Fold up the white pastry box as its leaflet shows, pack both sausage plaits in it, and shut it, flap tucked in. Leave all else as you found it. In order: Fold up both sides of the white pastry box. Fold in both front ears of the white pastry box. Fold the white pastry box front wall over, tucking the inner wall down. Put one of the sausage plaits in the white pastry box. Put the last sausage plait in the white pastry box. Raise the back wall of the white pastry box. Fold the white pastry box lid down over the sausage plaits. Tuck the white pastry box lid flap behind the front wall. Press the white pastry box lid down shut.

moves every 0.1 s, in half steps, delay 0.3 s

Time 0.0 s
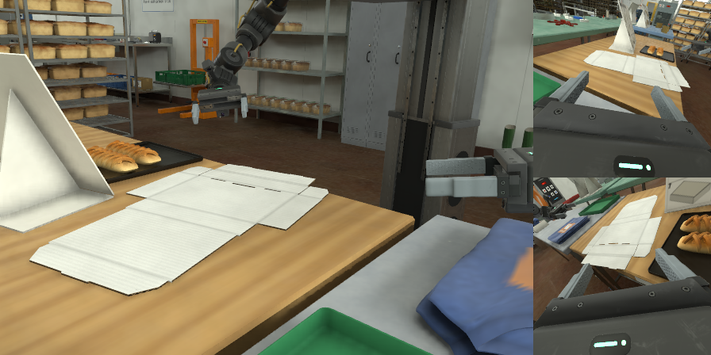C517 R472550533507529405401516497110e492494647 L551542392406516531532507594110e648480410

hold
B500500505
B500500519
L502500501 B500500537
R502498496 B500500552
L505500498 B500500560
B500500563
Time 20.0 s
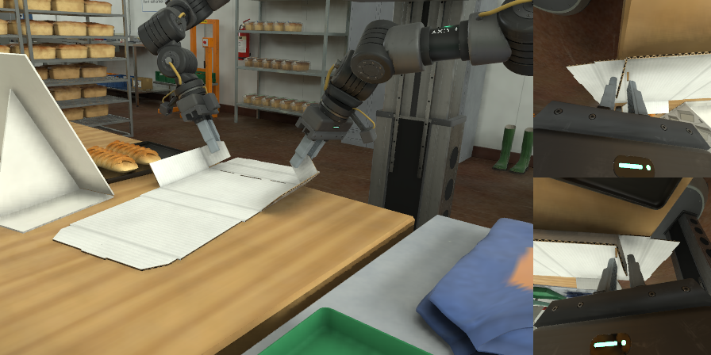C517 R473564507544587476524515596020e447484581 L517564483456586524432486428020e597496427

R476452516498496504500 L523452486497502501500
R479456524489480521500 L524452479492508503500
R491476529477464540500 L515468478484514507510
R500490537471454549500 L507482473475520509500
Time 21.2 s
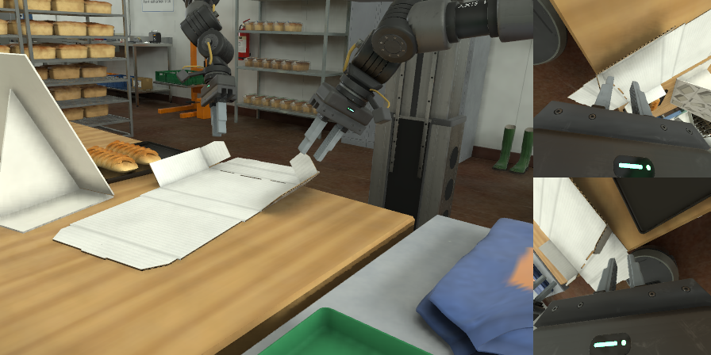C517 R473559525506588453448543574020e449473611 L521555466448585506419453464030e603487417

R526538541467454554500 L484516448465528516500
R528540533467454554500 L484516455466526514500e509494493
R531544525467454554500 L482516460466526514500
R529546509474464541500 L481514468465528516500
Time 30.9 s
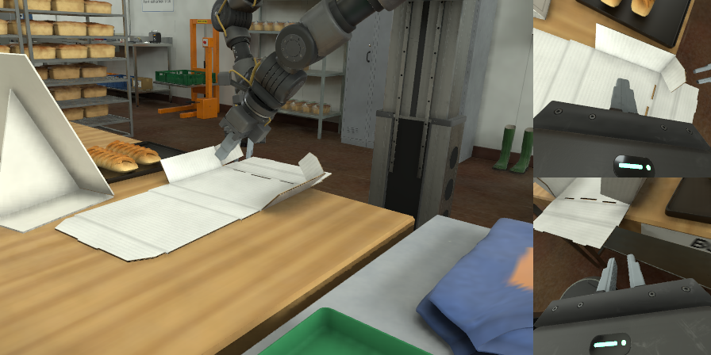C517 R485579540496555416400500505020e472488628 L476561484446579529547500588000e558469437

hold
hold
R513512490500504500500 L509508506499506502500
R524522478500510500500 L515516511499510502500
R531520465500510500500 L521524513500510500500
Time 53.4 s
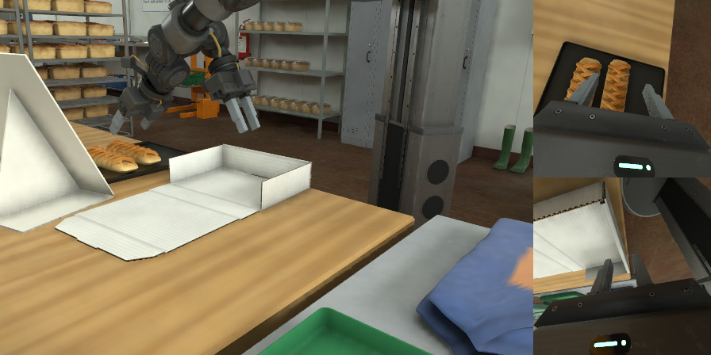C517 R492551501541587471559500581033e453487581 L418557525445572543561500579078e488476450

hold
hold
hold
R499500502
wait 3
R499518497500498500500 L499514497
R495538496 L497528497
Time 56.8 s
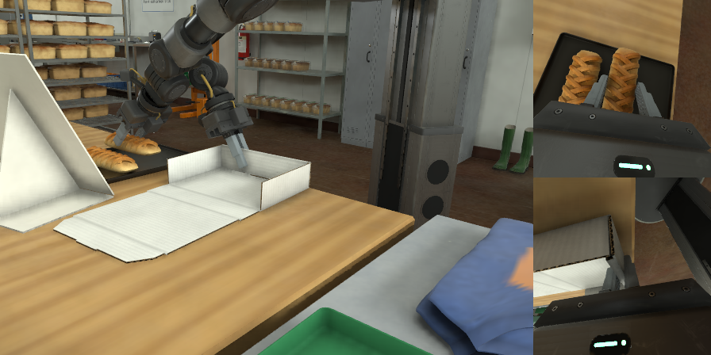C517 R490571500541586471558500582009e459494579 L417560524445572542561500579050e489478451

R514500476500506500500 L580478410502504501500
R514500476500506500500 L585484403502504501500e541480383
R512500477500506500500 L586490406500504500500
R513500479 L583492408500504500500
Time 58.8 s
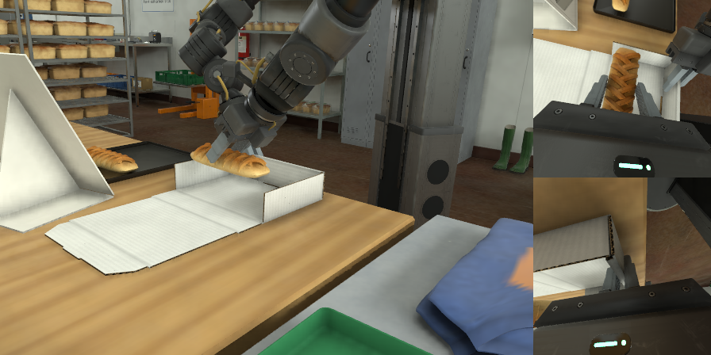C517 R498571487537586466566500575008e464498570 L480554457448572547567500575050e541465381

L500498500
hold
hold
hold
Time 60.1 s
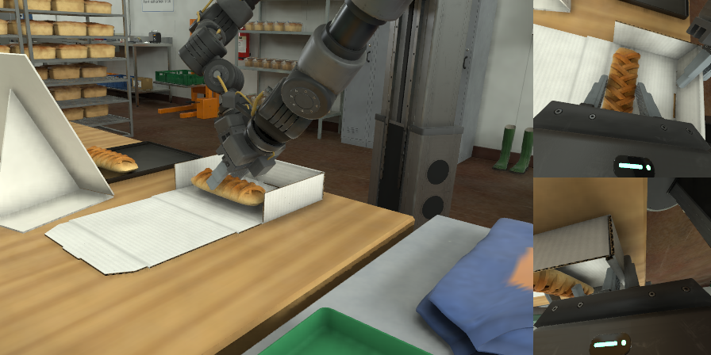C517 R498571487537586466566500575008e464498570 L480567457448572547567500575050e539473386

hold
hold
hold
hold
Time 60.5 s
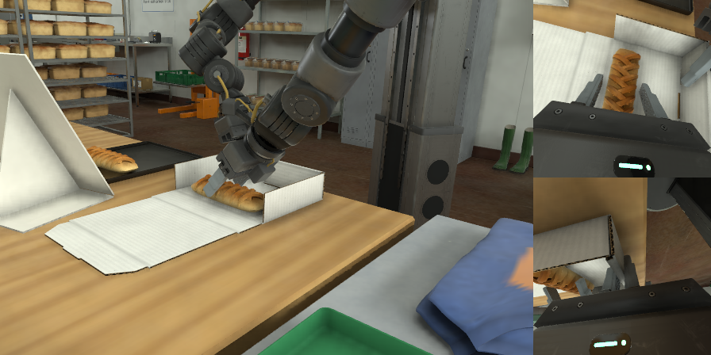C517 R498571487537586466566500575008e464498570 L480569457448572547567500574065e538474386

L499500502
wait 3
L502460501
L497422503500500500513
L475408518e483444482
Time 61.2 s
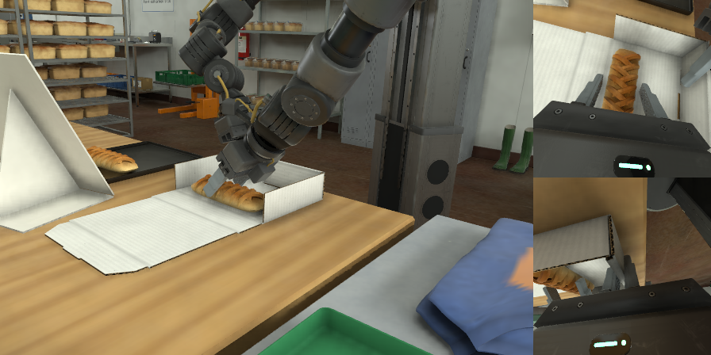C517 R498571487537586466566500575008e464498570 L480569457448572547567500575065e538474386

L453420537e454454503
L425444558500498500500
L403466573
L393478582
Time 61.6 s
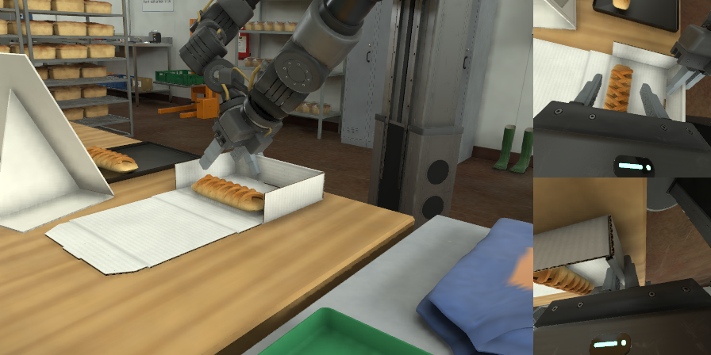C517 R498571487537586466567500575008e464498570 L477555460448572546567500575075e538467383

L393484582
L396490581
L396494581500498500500e412500589
L393498582
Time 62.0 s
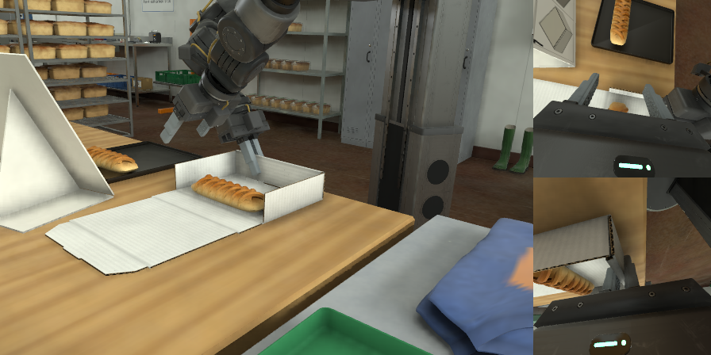C517 R498571487537586466566500575008e465498570 L457548474448572546566500575078e520464392

L394504580
L394510580498498499500
L397518577
L414532567499498502500
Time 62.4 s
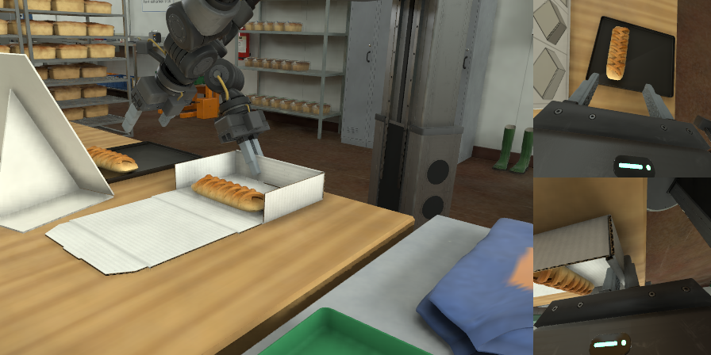C517 R498571487537586466566500575008e465498570 L434547490448572546565499576078e501464409

L431544552
L457536532499498502500
L475522518
L489512506
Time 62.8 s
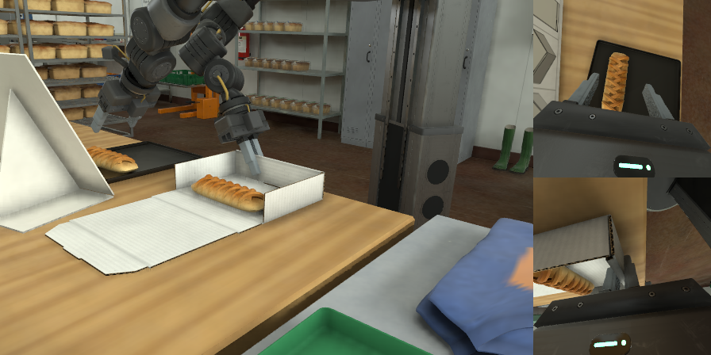C517 R498571487537586467566500575008e465498570 L414552505447572545565500576078e490468433

hold
hold
L500502500
hold
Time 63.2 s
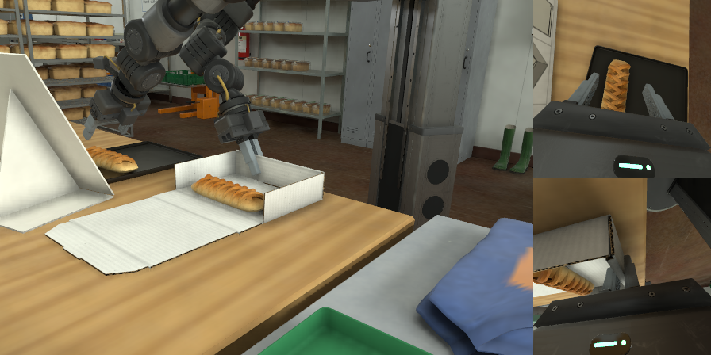C517 R498571487537586466566500575008e464498570 L409557508447572545564500577078e488473444

hold
hold
L498522499500498500500
L496548498
L496562498
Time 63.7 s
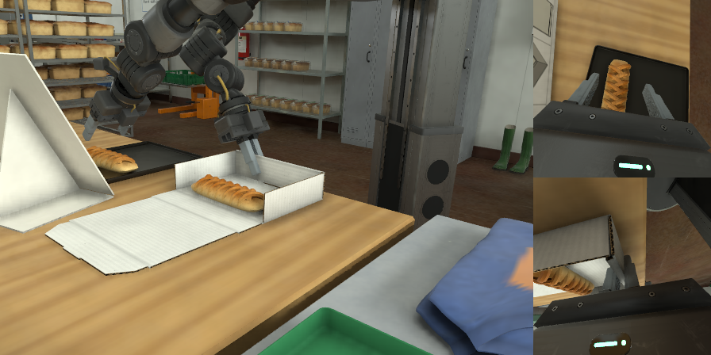C517 R498571487537586466566500575008e465498570 L409557508447572544564500577078e488473445

L496556498500498500500
L500534500
hold
hold
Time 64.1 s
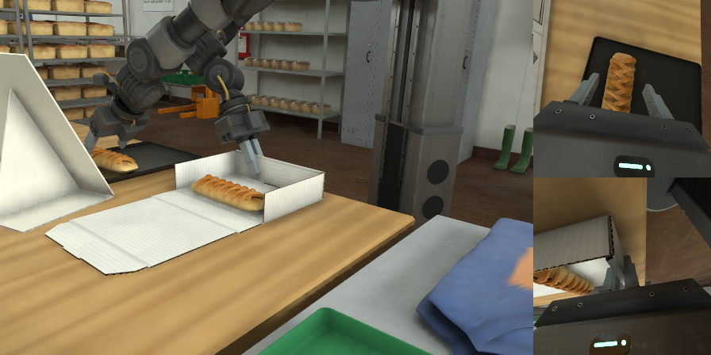C517 R498571487537586466566500575008e465498570 L408568508446572544563500577078e490481453

L501500498500500500470
hold
L498502499
hold
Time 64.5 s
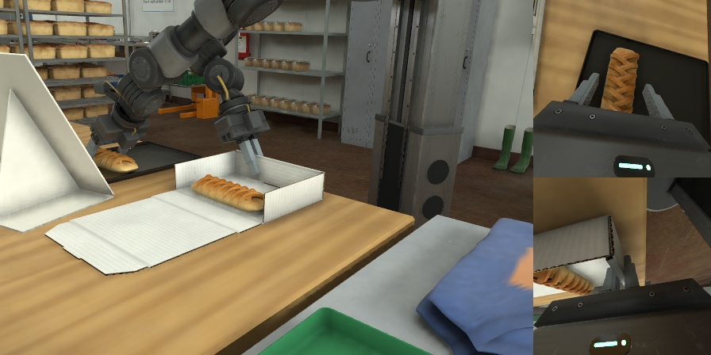C517 R498571487537586466566500575008e464498570 L408569508446572544563500578078e491482454

hold
hold
hold
hold
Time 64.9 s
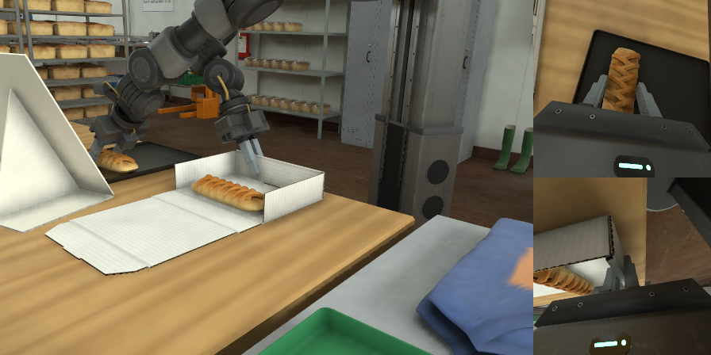C517 R498571487537586466566500575008e464498570 L408569508446572544563500578051e491482455

L502470501
L502442501
L507422494
L524424488
L557440471500502500500
L589460456e521466390
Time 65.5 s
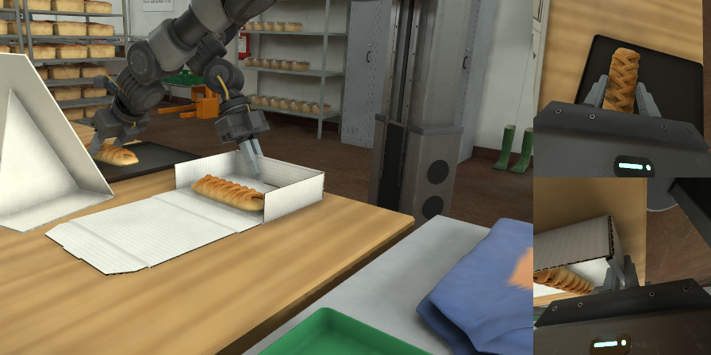C517 R498571487537586467566500575008e464498570 L408562508446572544563500578050e489476446

L608476447500504500500
L613482447
L615490445
L613492447502502501500
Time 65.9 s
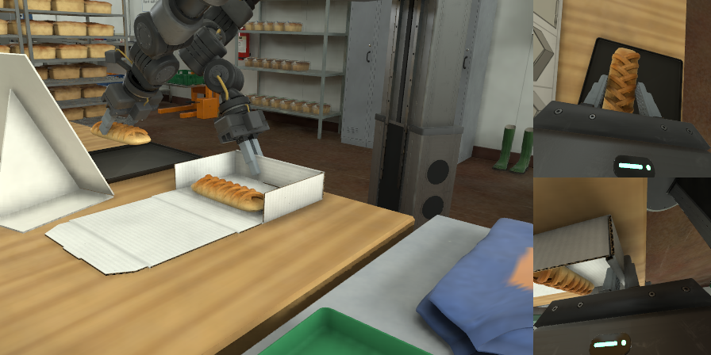C517 R498571487537586466566500575008e464498570 L422551502446572544563500577050e493468425

L614496447
L613498447
L615502445501502498500e573502428
L613502447e577502432
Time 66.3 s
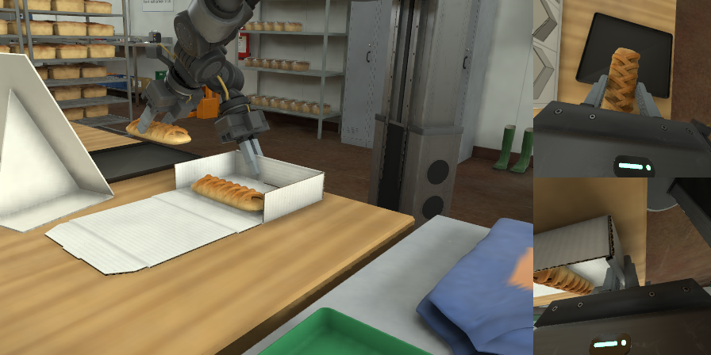C517 R498571487537586466566500575008e464498570 L446549491447572545565501576050e506468406

L612506448500504500500e587508436
L613510447e596510440
L617520453
L611526457501504498500
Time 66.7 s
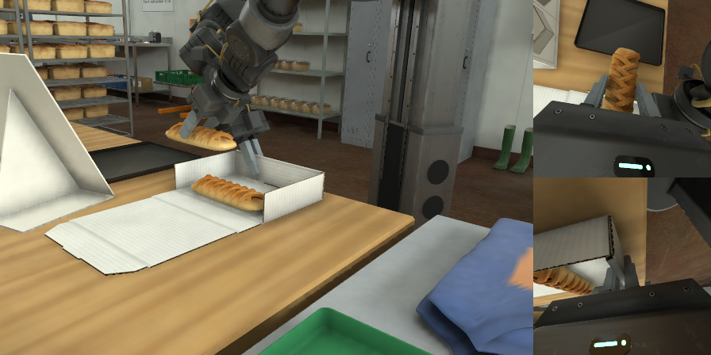C517 R498571487537586466566500575008e464498570 L466549482447572545565500576050e518468395

L586526475
L534508490
R494500500501502498500
hold
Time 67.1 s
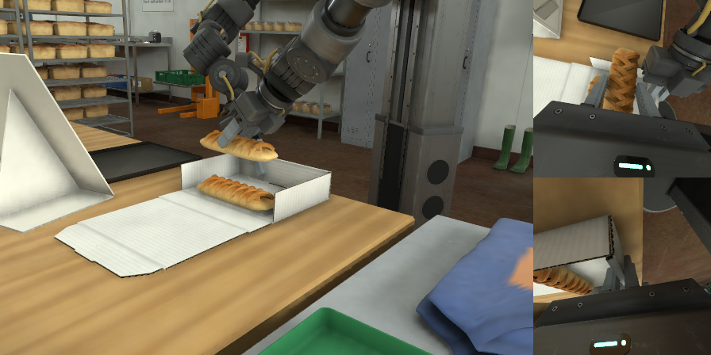C517 R499571487537587467565501576009e465498569 L488553472447572545565500576050e538471385

hold
hold
L500526500
R502500501 L500552500
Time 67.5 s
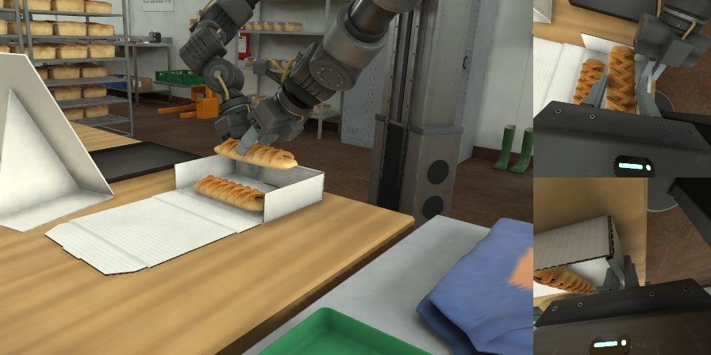C517 R497571487537587467566500575008e464498569 L492554471448572546566500575050e541471384

L500562500
L499556502e494532521
L500544500
L502530501500500500515
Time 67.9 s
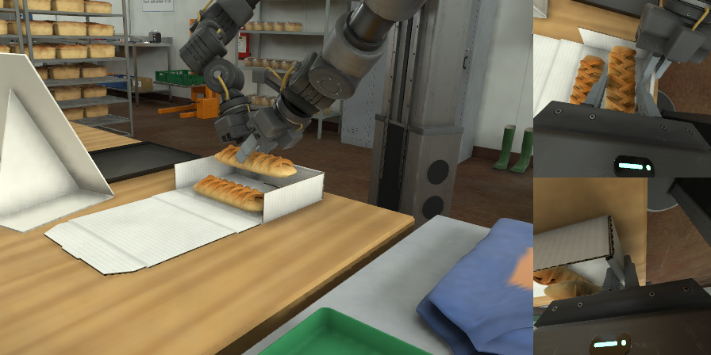C517 R498571487537587467567500575008e465498569 L492559471448572546567500575050e541475385

L503514499
L500506500
hold
hold
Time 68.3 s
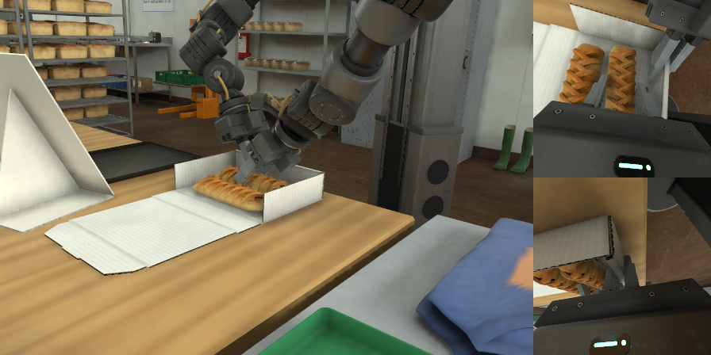C517 R498571487537587467567500575008e465498569 L492569471448572546567500574050e540480389

hold
L502456501
L500416496500500500460
L491412475501496503460
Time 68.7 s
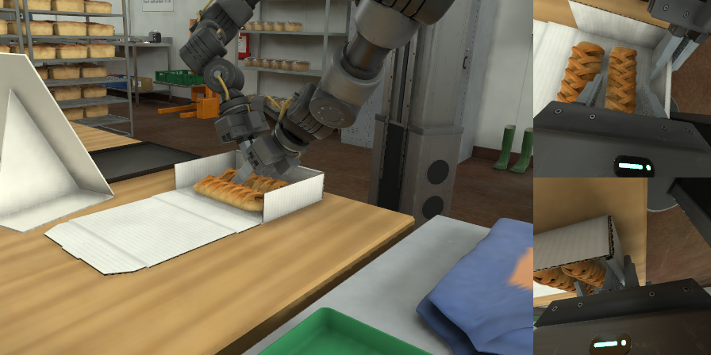C517 R498571487537587467567500575008e465498569 L492570471448572546567500575065e540480389

L486432449504492506460e532442459
L488458419506490507460e560452460
L492480397508490507460e582462462
L501500386507490509468
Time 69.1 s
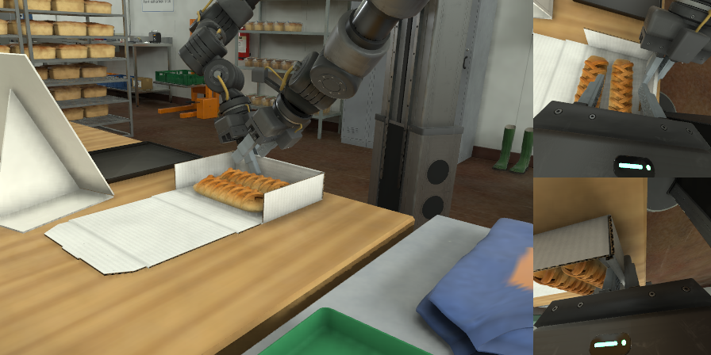C517 R498571487537587467567500575008e465498569 L491555467447571546565500576054e543473384

L506510386505490509500
L509520387505488509500
L510528392505488509500
L514542398505488509500
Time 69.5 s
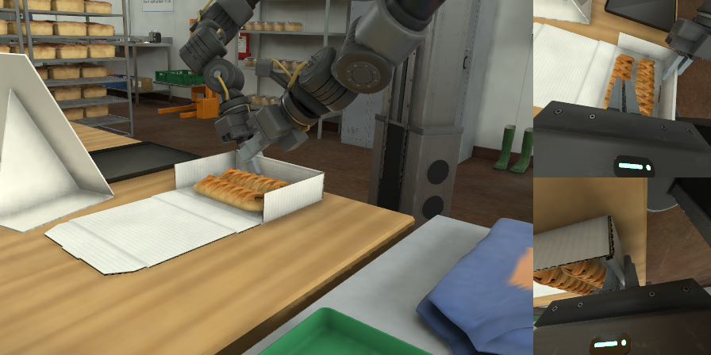C517 R498571487537587467567500575008e465498570 L491552446439566545560501580000e557464377

L513556406507486509500
L508576434507484509500e494558521
L501586461507486509500
L497558486503490508500
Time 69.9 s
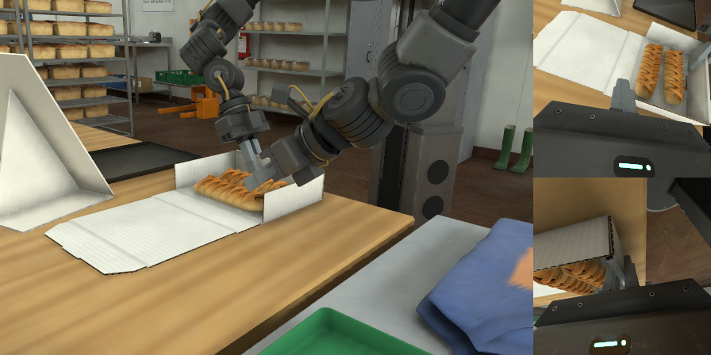C517 R498571487537587467567500575008e465498570 L494559424432560542553501585000e568462375

L499524497
hold
L500500500500500500500
L500500500
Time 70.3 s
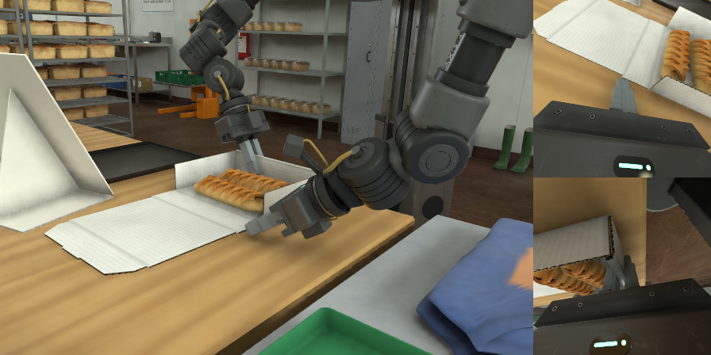C517 R498571487537587467567500575008e464498570 L495572416425554538545500589000e566475380

hold
R502498501493500506500
R503498503483500515500
R505498504475500524500
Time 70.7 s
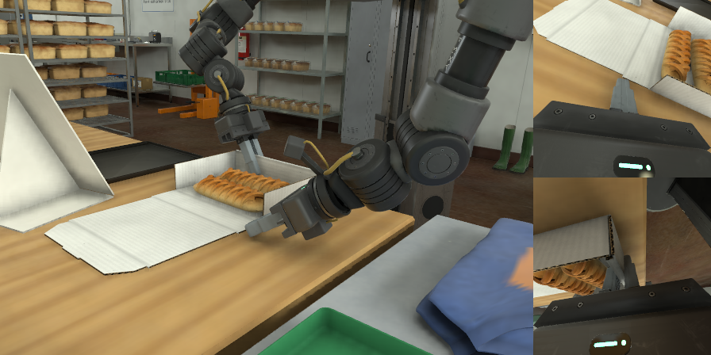C517 R498571487537587467567500575008e464498570 L495572416425554538545500589000e566475381

R506498507469500528500
R504498506475500524500 L492498510
R503498503486500514500 L478500523
L466500531
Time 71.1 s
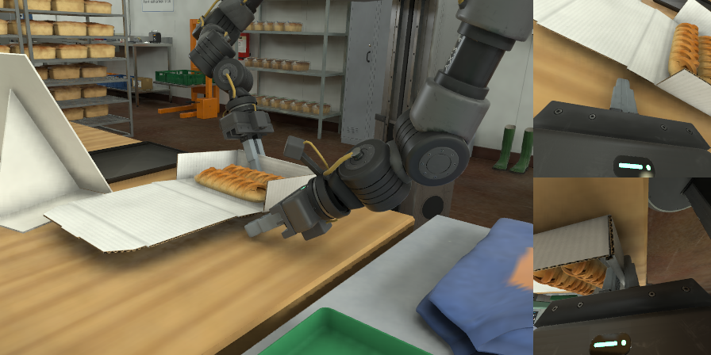C517 R498571488528586456566516573009e465501576 L495572416425554538545500589000e566475381

L462502534
R497498497503498497500 L470502527
R497498497511500489500 L484506513
R497500497515500485500 L494508498
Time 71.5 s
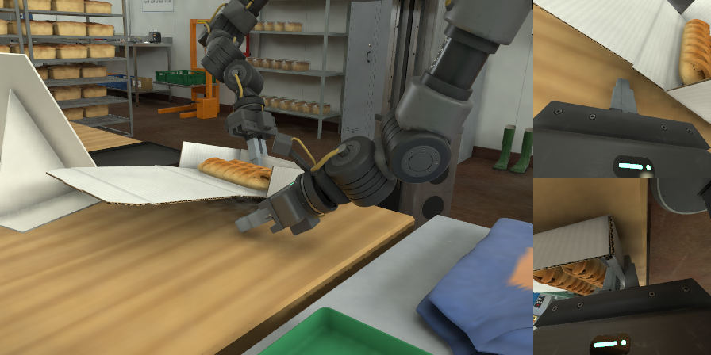C517 R499571488521584449564527572009e468504584 L490572421425554538545500589000e564476381

R496500494518500483500 L498508495
R495500496519500484500 L496508494
R495502496519500484500 L494508493
R497504497518500488500 L497498497
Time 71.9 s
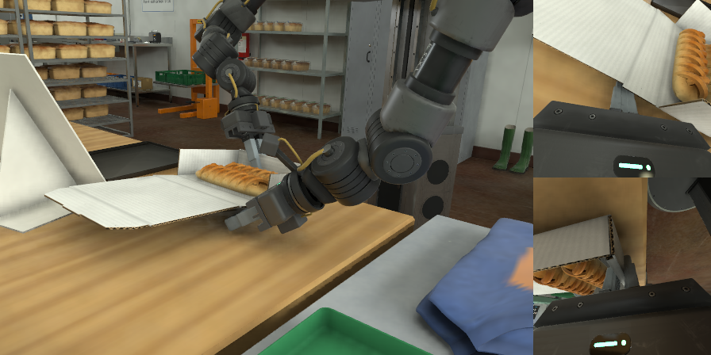C517 R498571488529585456566516574009e466502579 L486573423425554538546500589000e561478383

L504484502
R500502500 L511470511
L520464521
L525468530
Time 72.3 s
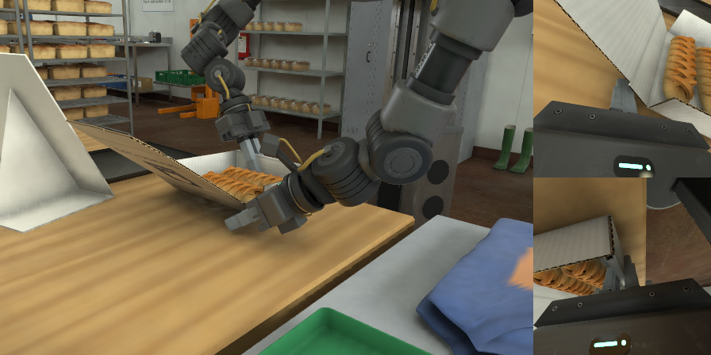C517 R497571487537586465567501574009e465499571 L486572423425554538545500589000e561478382

L526478532
L512466524500506500500
L487434510499518497500e497440475
L469404502499526497500e494416467
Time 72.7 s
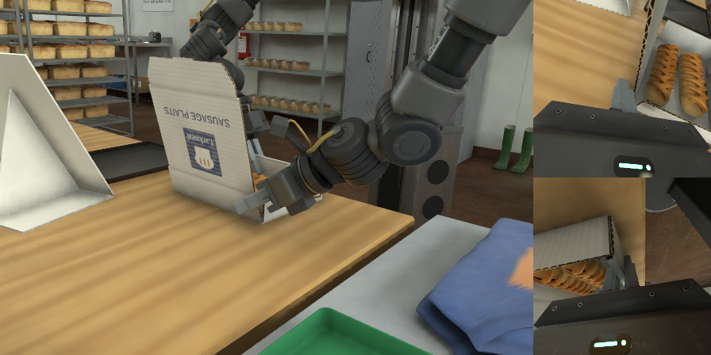C517 R498571487537587467566500575009e465498570 L490567427425554538545500589000e564474380

L468392509499526497500e501416470
L481390520499524497500e510422476
L492388525499524497500
L511414532499520497500
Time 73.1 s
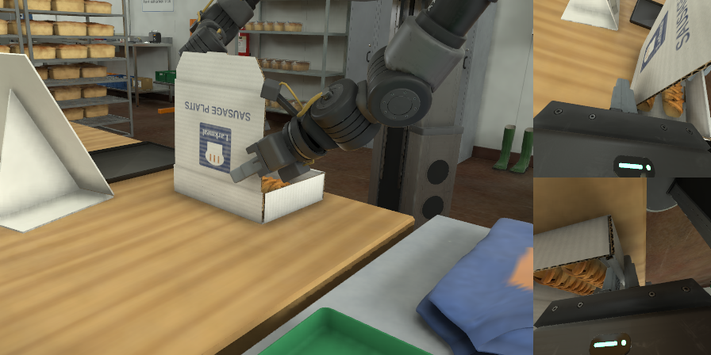C517 R498571487537587467566500575008e465498569 L487552429431555546556500583000e565464376

L532460543499512497500
L544496550
L550514553
R500498500500500500517 L538514539
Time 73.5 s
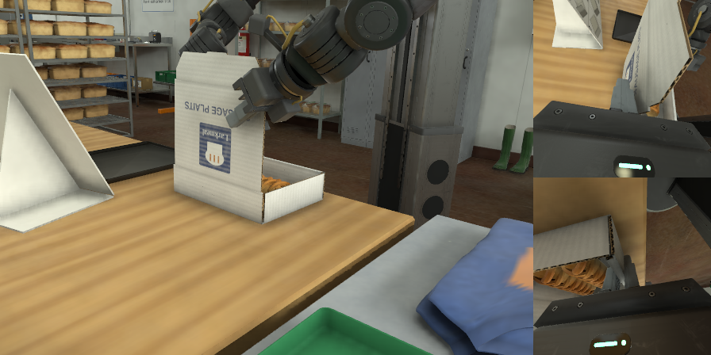C517 R498571487537587467566500575008e465498569 L487533435439557555567500574000e568450372

L520508521
hold
hold
hold
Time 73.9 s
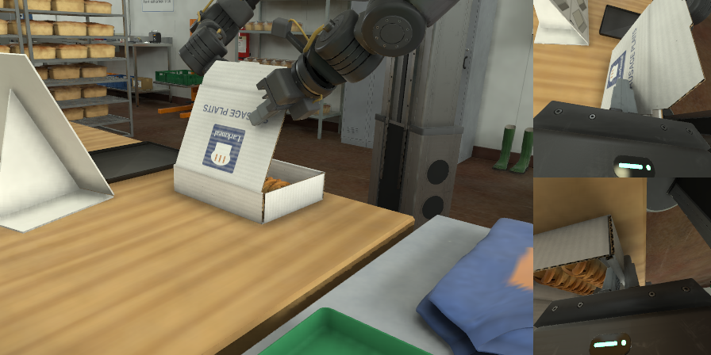C517 R498571487537587467566500575017e465498569 L495535445440558556568500573000e570453372

hold
R492482510 L502500501
R476450522 L503502503
R457432541 L506504507
R446438553 L509506510
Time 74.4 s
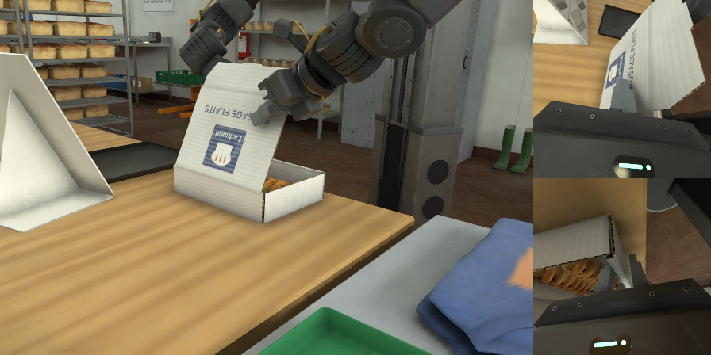C517 R498571487537587467566500575025e465498569 L495535445440557556568500573000e570453372

R437452559493498497514e461462570 L510508513
R441464556483492495500e472472584 L514512514
R447468545466484493500 L515514517
R457468530446476489500 L517518518
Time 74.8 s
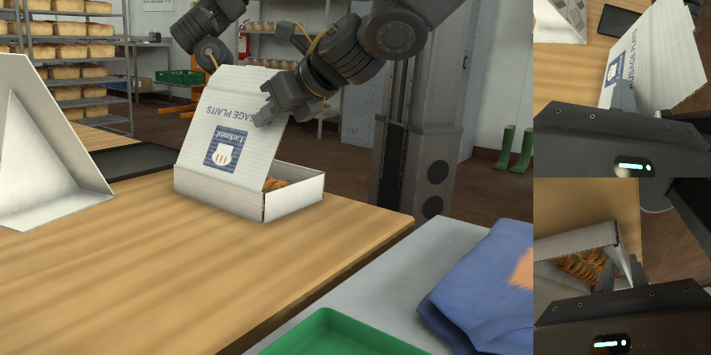C517 R490559494537587467567501575025e458492577 L496536446440557556568500573000e570453373

R463464517432472487500 L517520518
R468462511427472488500 L517522518
R472460504429470488500 L514522514
R479460498430470487500 L513522512
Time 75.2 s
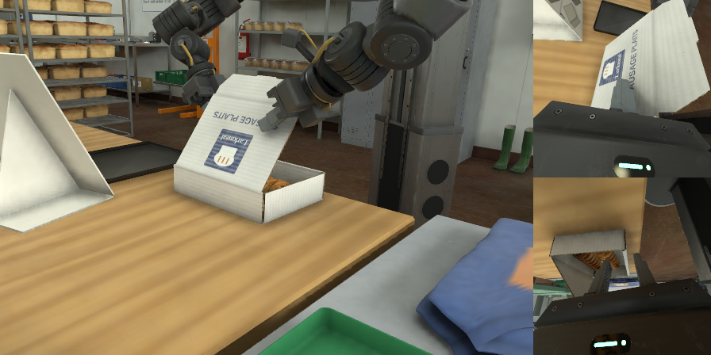C517 R478551503548572449557519580039e455489599 L500539450440557556568500573000e569457374

R486462492428470486500 L510516508e490510504
R494466489428470486500
R504468484432472487500
R514476482440476488500
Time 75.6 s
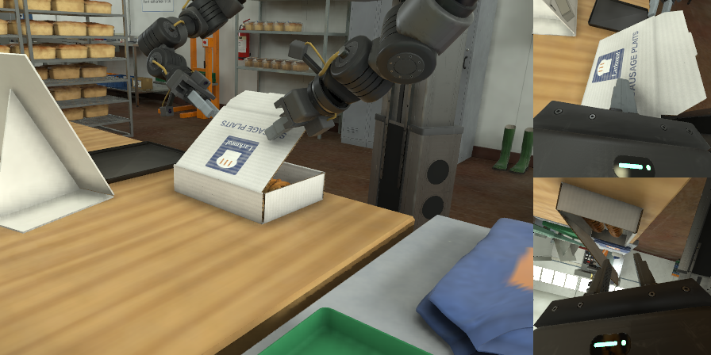C517 R473544504564540435545549575039e455489601 L502543453440557556568500573000e569460374

R516482483454480492500
R513488490469486496500
R508494497484492498500
R504498500493498497500
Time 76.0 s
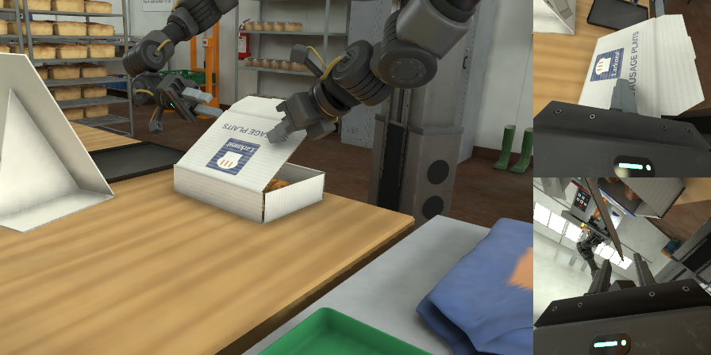C517 R473537501580498440539577550039e453486575 L502544453440557556568500573000e567461375

hold
hold
hold
R517498490500498500500
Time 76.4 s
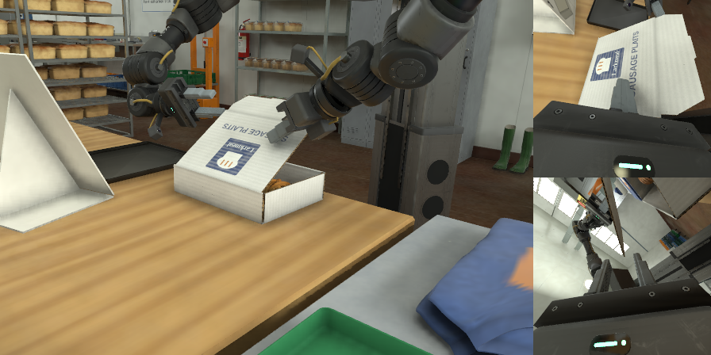C517 R474536500583491445538582543039e454486571 L502544453440557556568500573000e567461375

R534496479
R542494472
R542494472
R540494471
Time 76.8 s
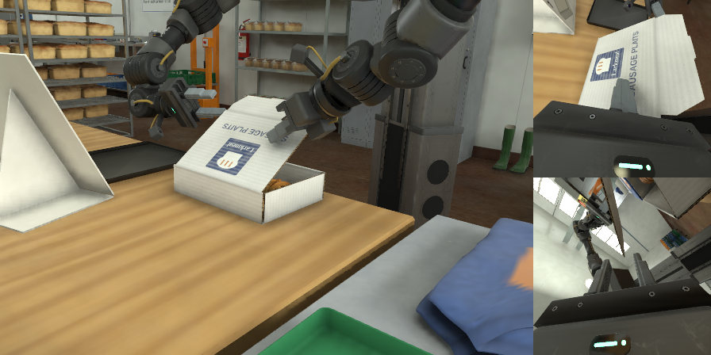C517 R477536499583490445538582543039e455487571 L502544453440557556568500573000e567461375

R537496474500500500460
R524498484
hold
hold
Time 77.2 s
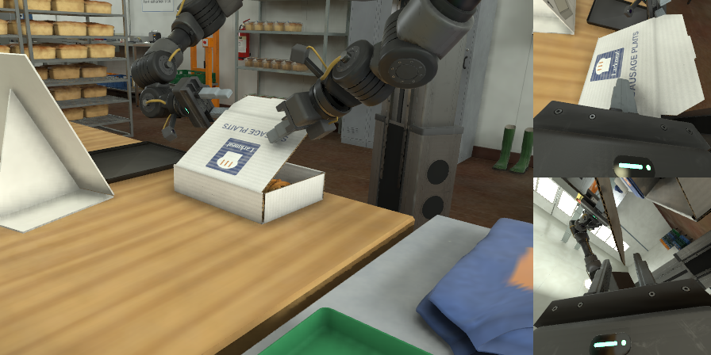C517 R484535494583490445538582543039e456489572 L502544453440557556568500573000e567461375

R499500502
hold
R501500503497500503500
R502508505478500521500 L501498498500498500500
